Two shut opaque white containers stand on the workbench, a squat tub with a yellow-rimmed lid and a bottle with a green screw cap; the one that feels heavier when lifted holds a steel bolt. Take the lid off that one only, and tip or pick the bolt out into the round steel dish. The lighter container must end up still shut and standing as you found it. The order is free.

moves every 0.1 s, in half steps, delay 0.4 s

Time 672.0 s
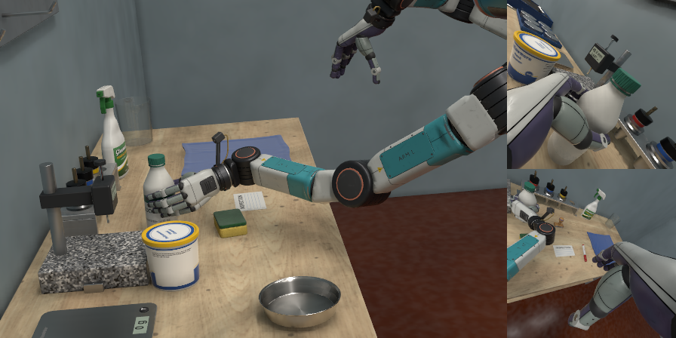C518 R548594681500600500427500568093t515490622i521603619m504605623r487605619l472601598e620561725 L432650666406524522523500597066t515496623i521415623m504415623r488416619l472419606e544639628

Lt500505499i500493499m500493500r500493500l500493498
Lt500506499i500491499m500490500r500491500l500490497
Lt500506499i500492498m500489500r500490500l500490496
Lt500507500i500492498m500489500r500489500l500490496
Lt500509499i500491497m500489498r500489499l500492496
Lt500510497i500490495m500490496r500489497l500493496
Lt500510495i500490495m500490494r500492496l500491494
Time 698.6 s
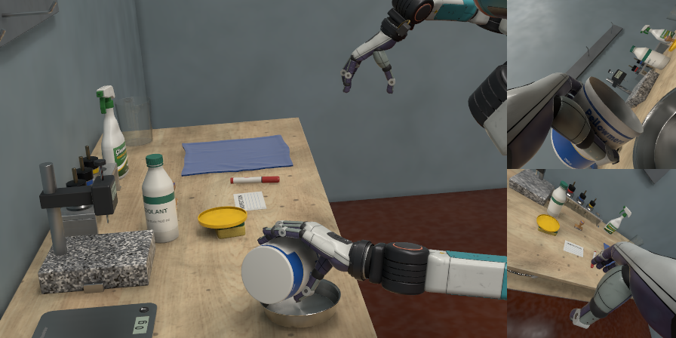C518 R558606702500600500405500530089t515496622i521599620m504600623r488600619l471598600e647573744 L500646555416551517537578450093t518517620i522401620m504407624r488407620l472398598e628647530

L510498514481502510500
L507498509486502508500
L505498504
L504496501497500501500
hold
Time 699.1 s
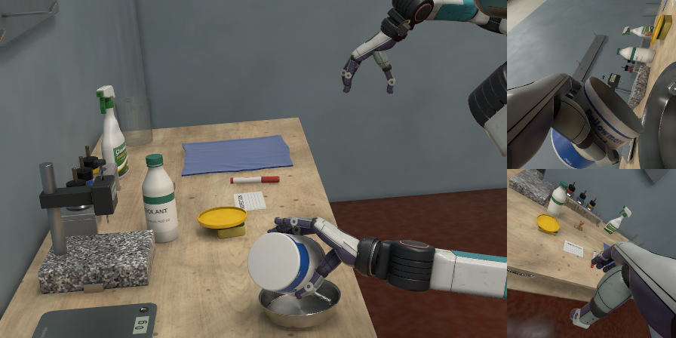C518 R558606702500600500405500530089t515496622i521599620m504600623r488600619l471598600e647573744 L502646560409541505527568432093t518517620i522401620m505407624r488407620l472398598e631652537

hold
L502496501
L500496500
L498488493508500497500
L495480485519500488500e491484478
L488472474534500479500e485466456
L483470466549500472500e479450441
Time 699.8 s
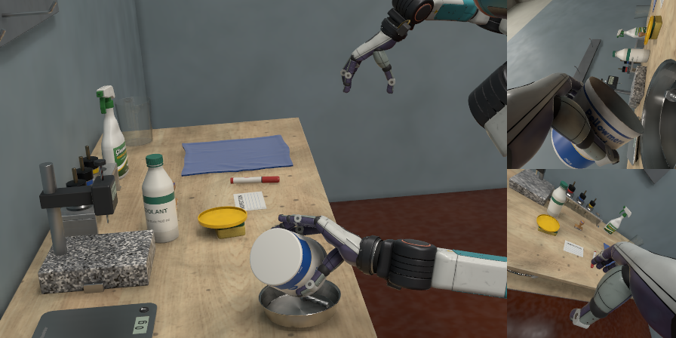C518 R558606702500600500405500530089t515496622i521599620m504600623r488600619l471598600e647573744 L503646561408538503524565428093t518517620i522401620m505407624r488407620l472398598e632653538

L480472463557500468500
L481478465558498464500
L488478474560498465500
L493478485560500465500
L493480497560498467500
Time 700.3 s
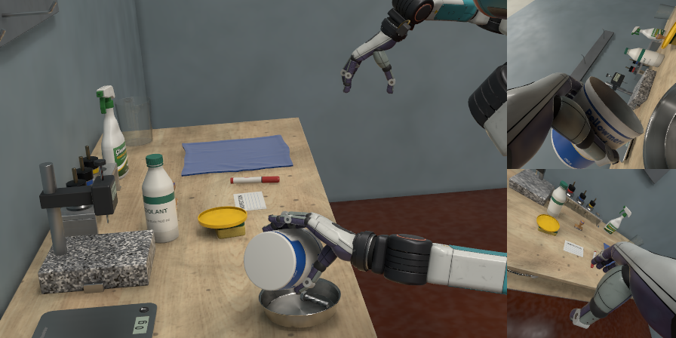C518 R558606702500600500405500530089t515496622i521599620m504600623r488600619l471598600e647573744 L500642556414549515535577446093t518517620i522401620m505407624r488407620l472398598e628646530

L487482512558494471500
L473494532551488479500
L458502550546482485500t495474504i499529503r501506501
L444510564542476490500
L436512572538472495500
